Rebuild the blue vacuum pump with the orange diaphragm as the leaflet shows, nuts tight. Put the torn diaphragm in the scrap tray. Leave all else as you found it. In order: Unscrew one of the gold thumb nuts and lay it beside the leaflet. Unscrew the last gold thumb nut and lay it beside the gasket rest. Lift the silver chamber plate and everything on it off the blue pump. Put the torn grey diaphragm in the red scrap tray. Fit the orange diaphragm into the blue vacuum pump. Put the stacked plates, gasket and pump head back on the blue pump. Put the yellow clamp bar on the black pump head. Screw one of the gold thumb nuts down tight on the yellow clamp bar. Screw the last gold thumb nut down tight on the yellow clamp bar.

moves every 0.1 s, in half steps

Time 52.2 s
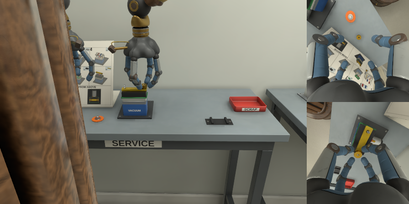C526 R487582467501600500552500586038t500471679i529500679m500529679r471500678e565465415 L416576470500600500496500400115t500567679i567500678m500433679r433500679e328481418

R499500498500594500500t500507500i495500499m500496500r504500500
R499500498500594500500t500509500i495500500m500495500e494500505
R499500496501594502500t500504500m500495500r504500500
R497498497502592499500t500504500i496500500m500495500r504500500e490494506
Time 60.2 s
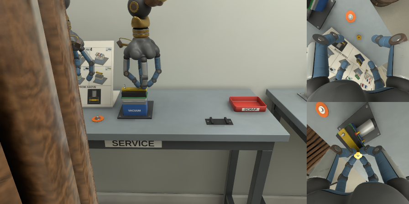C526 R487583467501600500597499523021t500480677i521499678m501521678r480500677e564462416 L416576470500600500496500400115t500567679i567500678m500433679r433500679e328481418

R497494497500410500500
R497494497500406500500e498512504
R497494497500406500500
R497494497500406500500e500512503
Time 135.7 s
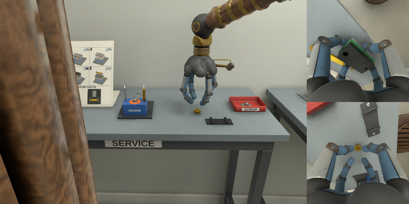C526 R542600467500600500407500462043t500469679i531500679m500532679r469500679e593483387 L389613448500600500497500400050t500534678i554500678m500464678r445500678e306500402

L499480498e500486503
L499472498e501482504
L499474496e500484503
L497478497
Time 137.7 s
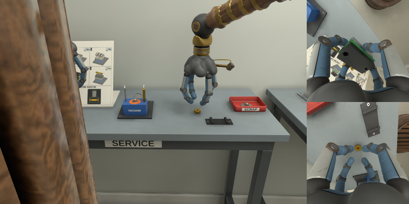C526 R542600467500600500407500462043t500469679i531500679m500532679r469500679e593483387 L417576454500600501497501400050t500534678i554500678m500464678r445501678e321481414

L597484517e585502543
L597492517504500499500e591510541
L595492518e590512536
L595492518504502499500i472502491m499527487r529502491e591508532
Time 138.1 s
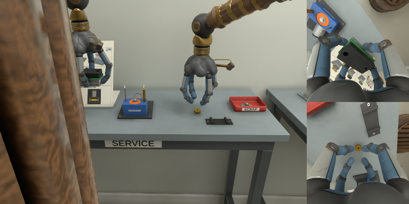C526 R542600467500600500407500462043t500469679i531500679m500532679r469500679e593483387 L439575459500600503498503400050t500534678i554500678m500464678r445501678e340482423

L597494517e596506528
L597496517e598514524
L595492518504500499500e592512518
L592494518e594510514
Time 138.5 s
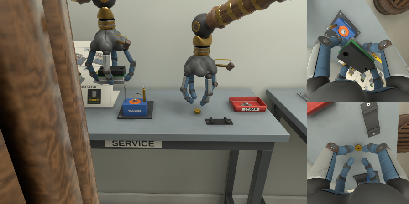C526 R542600467500600500407500462043t500469679i531500679m500532679r469500679e593483387 L458575463500600504497504400050t500534678i554500678m500465678r445501678e361483428

L584496515504502499500e587508509
L571494512e578506504
L553498510e559508501
L536502505
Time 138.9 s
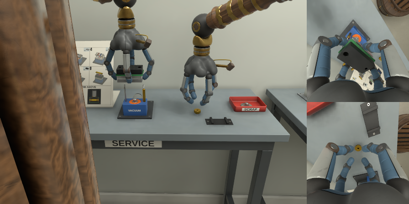C526 R542600467500600500407500462043t500469679i531500679m500532679r469500679e593483387 L476575466500600505496505400050t500534678i554500678m500465678r445501678e377484429

L518508503
L506510500
hold
L497500497502500499500
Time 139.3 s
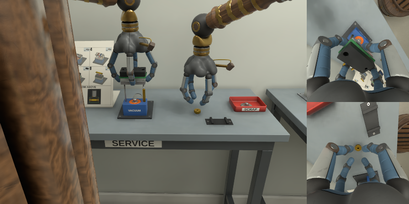C526 R542600467500600500407500462043t500469679i531500679m500532679r469500679e593483387 L478577467500600506496506400050t500534678i554500678m500465678r445501678e380486429

L497496497
hold
hold
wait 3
L496494495
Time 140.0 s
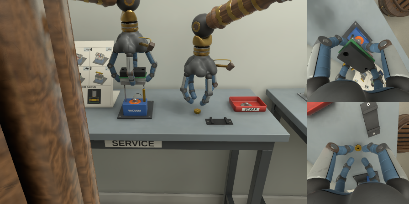C526 R542600467500600500407500462043t500469679i531500679m500532679r469500679e593483387 L478577467500600506496506400050t500534678i554500678m500465678r445501678e380486429

Li472503491r529501491
hold
hold
L499500498
L497504497
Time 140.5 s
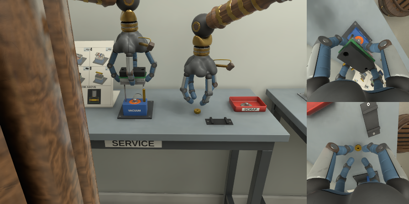C526 R542600467500600500407500462043t500469679i531500679m500532679r469500679e593483387 L478577467500600506496506400050t500534678i554501678m500465678r445501678e380487429

L499508496
L499510496
L499512498
L499510498
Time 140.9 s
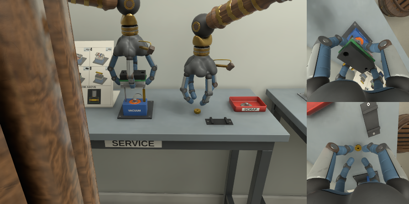C526 R542600467500600500407500462043t500469679i531500679m500532679r469500679e593483387 L478581467500600506496506400050t500534678i554501678m500465678r445501678e380489429

L497506497
L497504497
hold
hold
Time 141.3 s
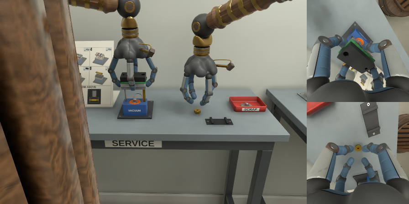C526 R542600467500600500407500462043t500469679i531500679m500532679r469500679e593483387 L478582467500600506496506400050t500534678i554501678m500465678r445501678e380490429

hold
L497500497
L497504497e507502499
L497508497m498526488e510504499
L497508497e510508499
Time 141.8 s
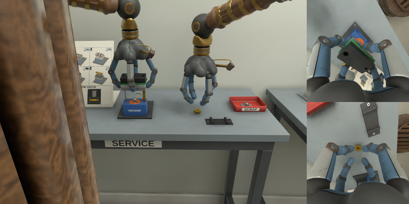C526 R542600467500600500407500462043t500469679i531500679m500532679r469500679e593483387 L478584467500600506496506400050t500534678i554501678m500465678r445501678e381490429

L497512497e510512499
L497512497
L497510497
L496508498
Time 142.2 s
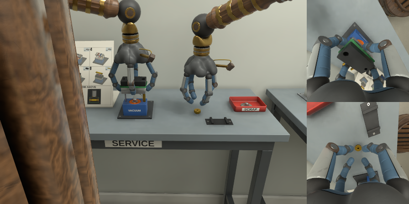C526 R542600467500600500407500462043t500469679i531500679m500532679r469500679e593483387 L478587467500600506496506400050t500534678i554501678m500464678r445501678e381492429

L497508497
L497506497
hold
hold
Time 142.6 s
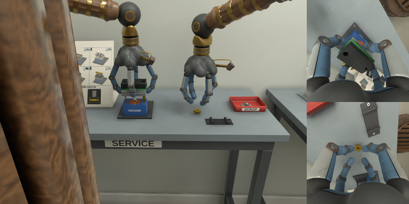C526 R542600467500600500407500462043t500469679i531500679m500532679r469500679e593483387 L478589467500600506496506400050t500534678i554501678m500464678r445501678e381493429

hold
R499510496 L497500497
R499526496 L497504497t499481491r530502490
R499538496 L497510497
